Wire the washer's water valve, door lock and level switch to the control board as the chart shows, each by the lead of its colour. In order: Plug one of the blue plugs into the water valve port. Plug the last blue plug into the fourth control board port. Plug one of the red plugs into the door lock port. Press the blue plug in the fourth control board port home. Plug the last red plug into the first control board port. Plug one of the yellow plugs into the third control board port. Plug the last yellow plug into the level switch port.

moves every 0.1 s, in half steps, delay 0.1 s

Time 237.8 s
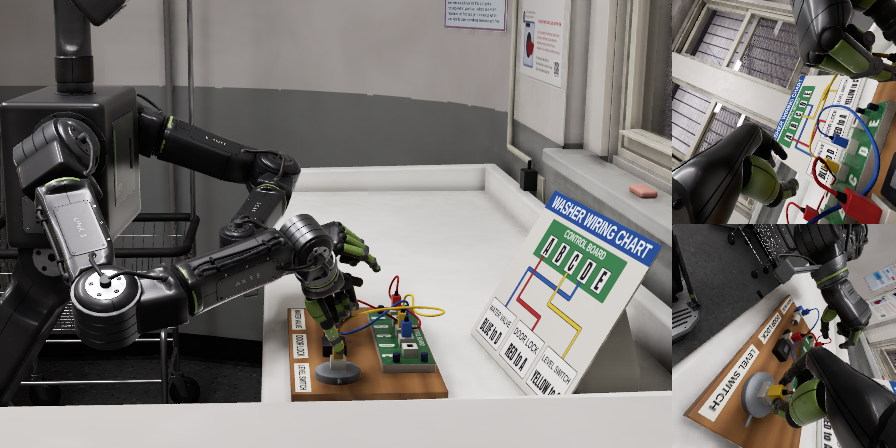C513 R499637646534594503494500600010t515530624i515564626m507545563r490542556l478542551e423605586 L511621690578556527438565544018t515476624i515430625m506457574r490460566l479461560e467592762

R480458501t500491500i499510499m500499504r500499506l501498505
R474446498i500504500m499500506r500499504l500499503
R473440494i500499500m499500506l501498504
R471442490r500500502
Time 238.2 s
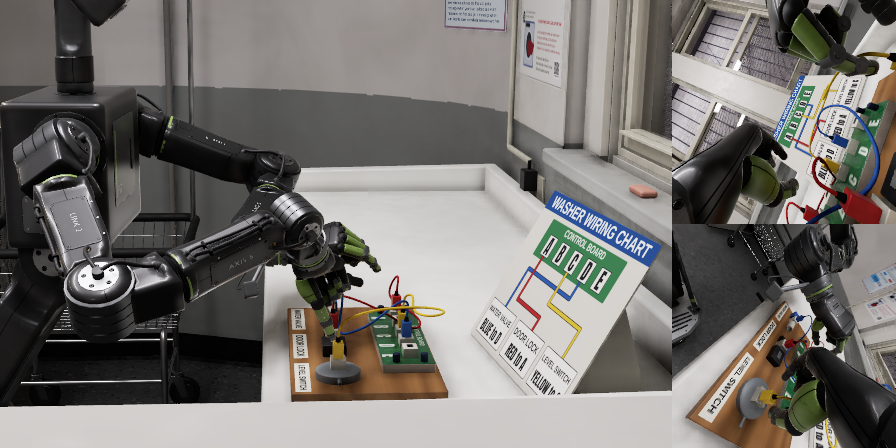C513 R495628645535594502494500600025t515519624i515575625m506544570r490540562l478540556e422601584 L511621690578556527438565544018t515476624i515430625m506457574r490460566l479461560e467592762

R469444487m500500502r500500502l501499503
R470446486m500500501r500500502l500500502
R468448485r500500502
R466450483
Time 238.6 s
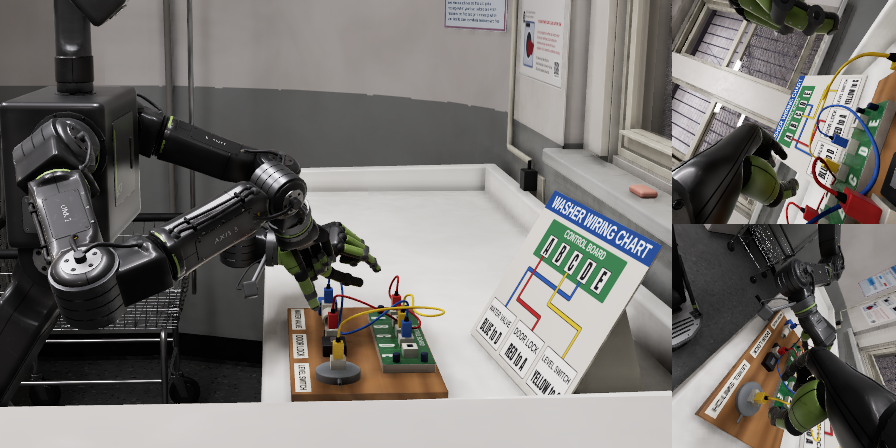C513 R489617642534594502494500600025t515519624i515575625m506544574r490540564l479539559e419595580 L511621690578556527438565544018t515476624i515430625m506457574r490460566l479461560e467592762

R464452481r500500501
R463456478
R461460476
R459464474
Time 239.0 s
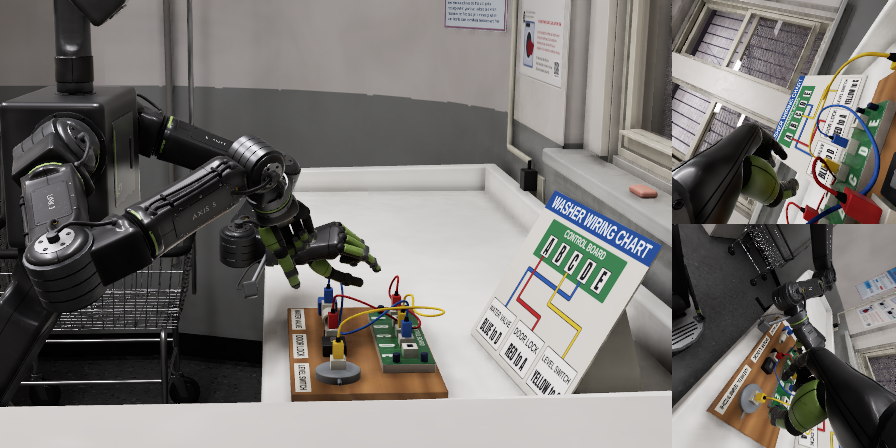C513 R482607637535594503493500600025t515519624i515575625m506544574r490540565l479539559e413588575 L511621690578556527438565544018t515476624i515430625m506457574r490460566l479461560e467592762

R456470469
R456474467e433414476
R463482474
R476488484
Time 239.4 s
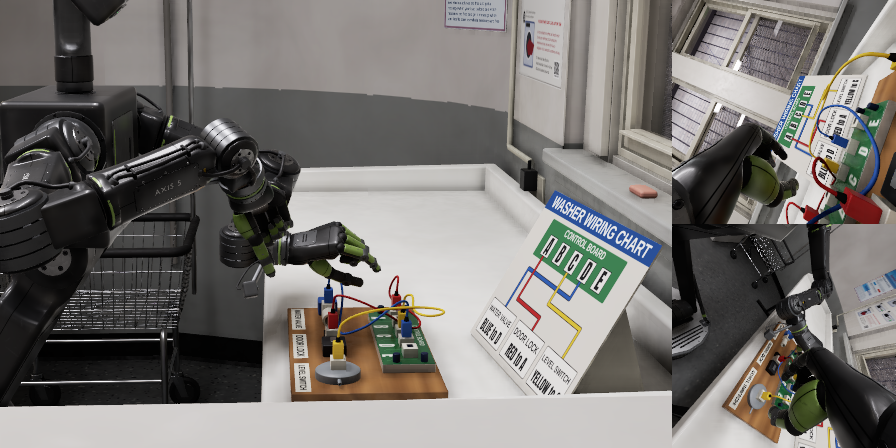C513 R473601630534594502494500600025t515519624i515575625m506544574r490540565l479539559e401575569 L511621690578556527438565544018t515476624i515430625m506457574r490460566l479461560e467592762

R489494494e480452499
hold
hold
hold
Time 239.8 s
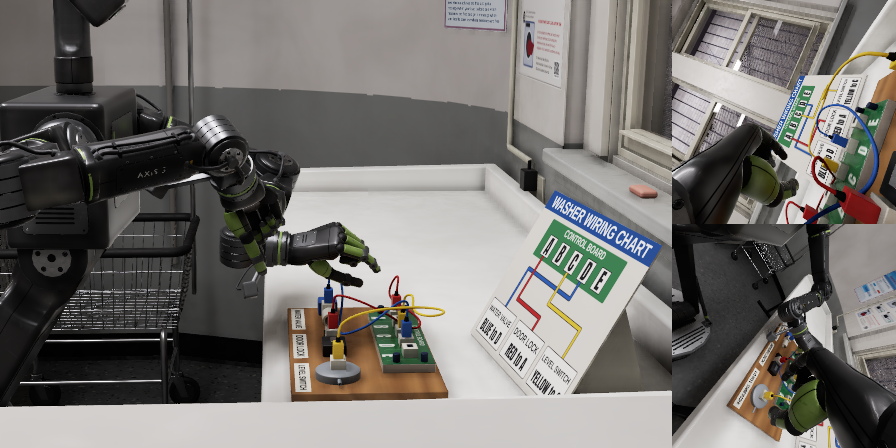C513 R471600629534594503493500600025t515519624i515575625m506544574r490540565l479539559e395562568 L511621690578556527438565544018t515476624i515430625m506457574r490460566l479461560e467593762

L495484507t500506500i500495500
R498498502 L494468515
L493456533497498506500e506472529
L493450549496498512500
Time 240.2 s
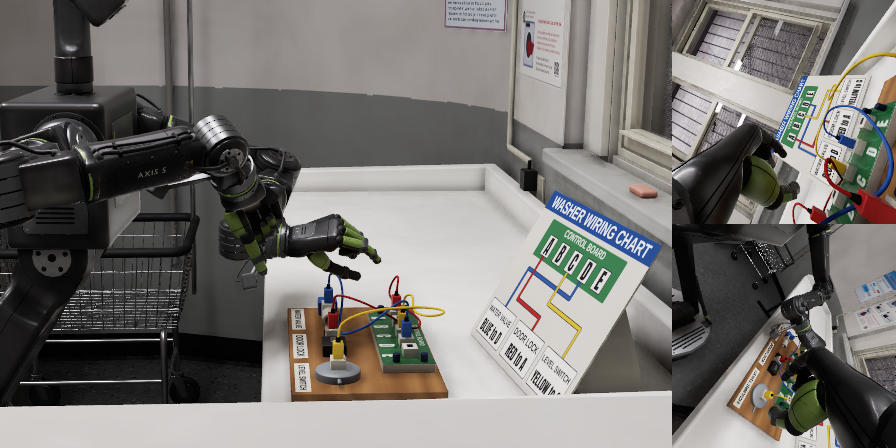C513 R471600629534594503493500600025t515519624i515575625m506544574r490540565l479539559e395562568 L510617692578556527438565544025t515481625i515426626m506457575r490460566l479461560e467591763

L497452560494498515500
L501460565491498519500
L500464569491498521500e487472573
Re502506500 L498468572491498523500
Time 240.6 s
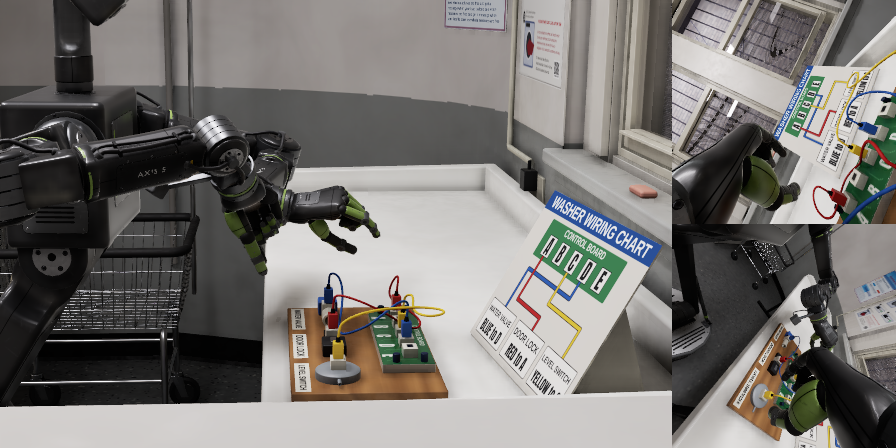C513 R471600629534594503493500600025t515519624i515575625m506544574r490540565l479539559e394561568 L510609704570567525429559539026t515481624i515425626m506457575r490460566l479461560e467585776

L497474574491498523500
L497480574493498523500e471476577
Re500502500 L497482574493498521500
L497490574491498521500
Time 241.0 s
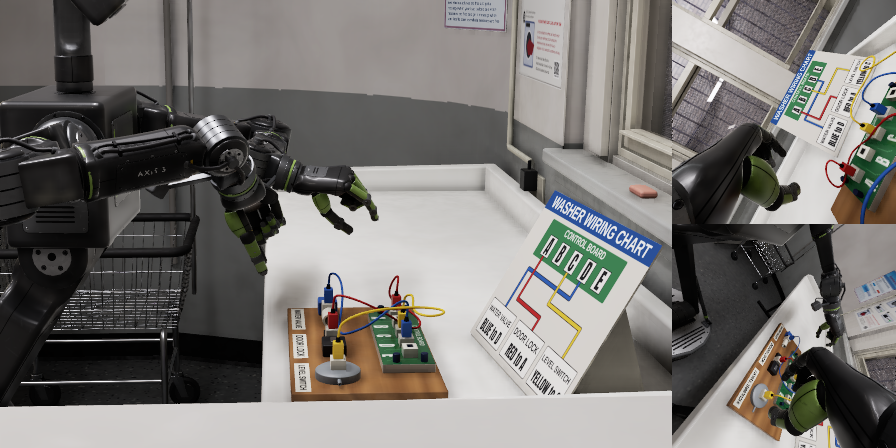C513 R471600629534594503493500600025t515519624i515575625m506544574r490540565l479539559e394561568 L509604720557579521420548535026t515481624i515425626m506457575r490460566l479461560e462580793

L498492572491498521500e457478571
L498486570491498521500
L498490572493498519500
L497494574493498517500
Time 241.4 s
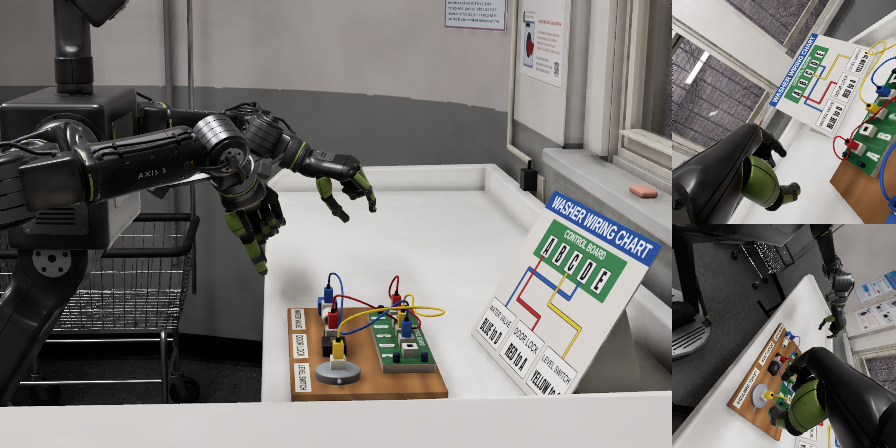C513 R471600629534594503493500600025t515519624i515575625m506544574r490540565l479539559e395563568 L508603735544588516413537531026t515481624i515425626m506457575r490460566l479461560e453575808

L497496576493500517500
L497498578493500517500
L499500579494498513500e439482546
L500502573494498511500
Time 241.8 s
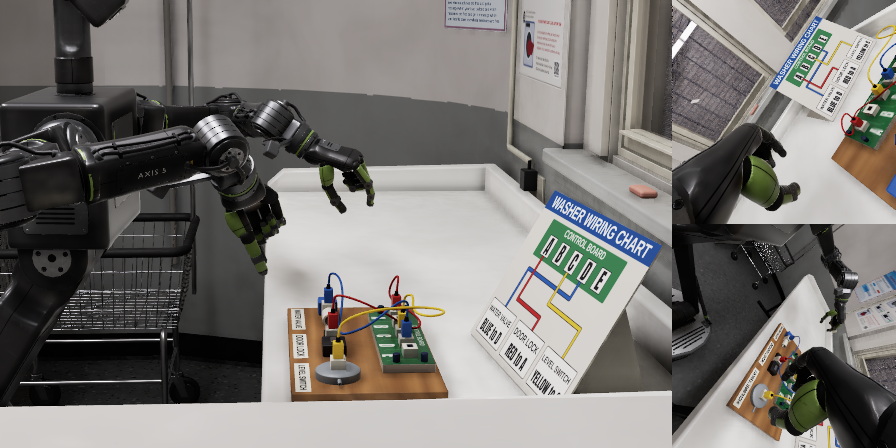C513 R471600629534594503493500600025t515519624i515575625m506544574r490540565l479539559e395563568 L508603751532594512408528529026t515481624i515425626m506457575r490460566l479461560e440572821

L500502555497500510500
L499502534
L498498516
L497498504500498500500
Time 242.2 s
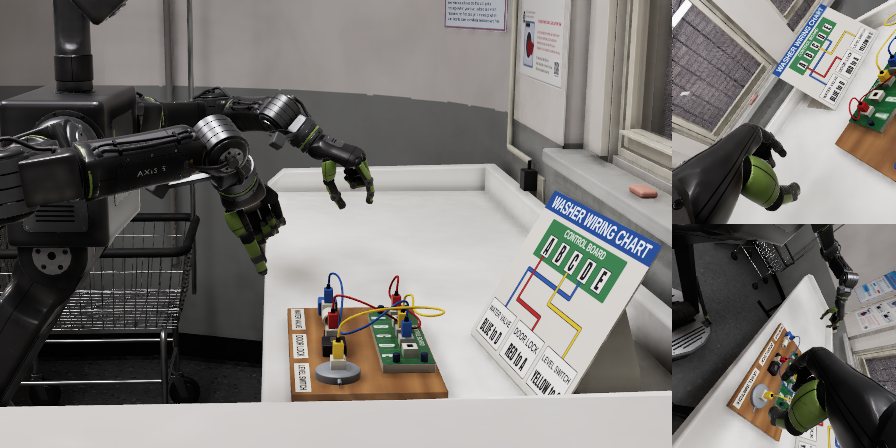C513 R471600629534594503493500600025t515519624i515575625m506544574r490540565l479539559e394561568 L507603761527596511407523528026t515481624i515425626m506457575r490460566l479461560e430570827

L498498500
hold
hold
hold
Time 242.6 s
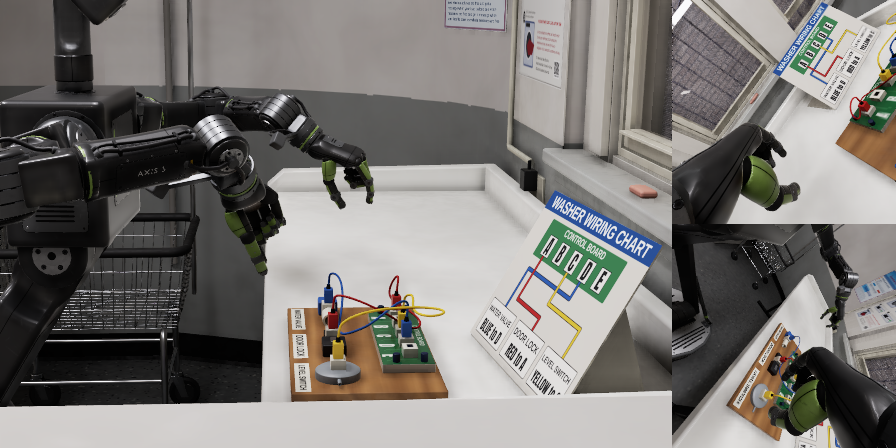C513 R471600629534594503493500600025t515519624i515575625m506544574r490540565l479539559e394561568 L508603761527596511407523527026t515481624i515425626m506457575r490460566l479461560e430570827

hold
hold
hold
hold
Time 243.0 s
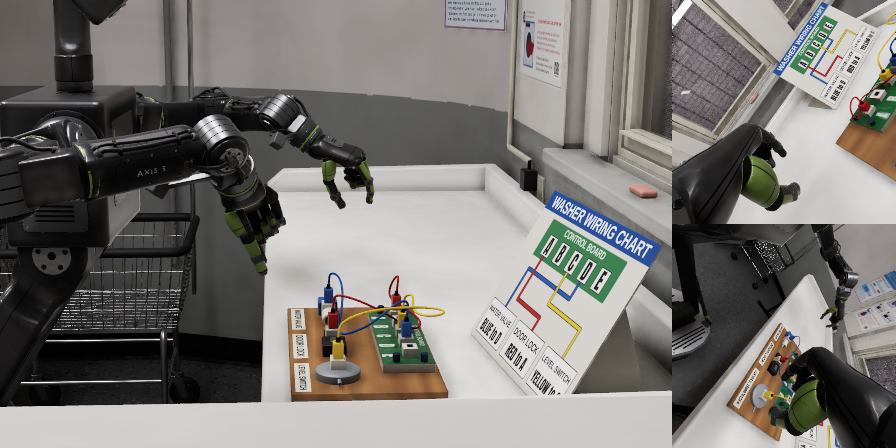C513 R471600629534594503493500600025t515519624i515575625m506544574r490540565l479539559e394561568 L507603761527596511407523527026t515481624i515425626m506457575r490460566l479461560e430570827

hold
hold
hold
hold
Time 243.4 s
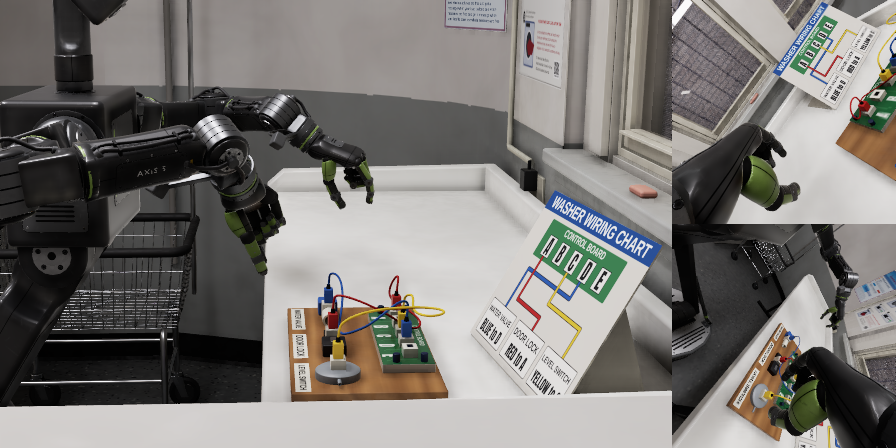C513 R471600629534594503493500600025t515519624i515575625m506544574r490540565l479539559e394561568 L507603761527596511407523527026t515481624i515425626m506457575r490460566l479461560e430570827

done
